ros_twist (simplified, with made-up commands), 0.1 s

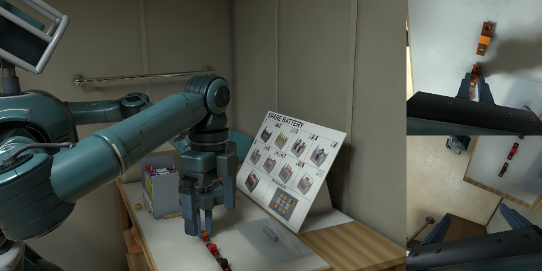R 366 -430 1002, -1 0 -100, 82 58 -1, 110. L 446 -142 815, 0 1 -100, 100 1 0, 17. Base. Camera 158 -999 1289, 32 92 -23, 94 -34 -5

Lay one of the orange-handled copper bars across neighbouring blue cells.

right_twist: {linear: {x: 0.000, y: 0.000, z: 0.000}, angular: {x: 0.00, y: 0.00, z: 0.00}}
right_gripper: {position: 0.110}
left_twist: {linear: {x: 0.002, y: 0.002, z: 0.038}, angular: {x: 0.00, y: 0.00, z: 0.00}}
left_gripper: {position: 0.000}
cmd_vel: {linear: {x: 0.000, y: 0.000}, angular: {z: 0.00}}
